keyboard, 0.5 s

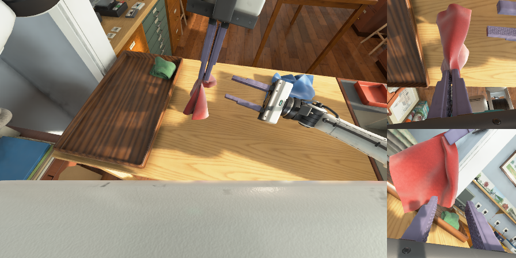R 127 351 360, -93 -10 37, 35 -56 75, 50. L 28 253 309, -20 96 -18, 97 17 -15, 4. Base. Head 0 60. Camera 505, 0 87 50, 100 0 0

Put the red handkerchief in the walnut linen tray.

R> a36 r3 w13 L> x4
